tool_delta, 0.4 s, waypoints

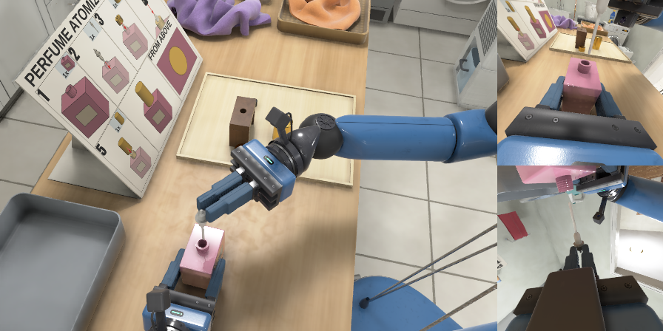R -30 520 313, -77 -2 -64, 64 0 -77, 11. L -47 659 287, 24 24 94, 97 0 -24, 56. Base. Camera 703, 4 80 60, 100 -5 0

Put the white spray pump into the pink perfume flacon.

R504499502500500500498 L501500501501499500494 B500500500
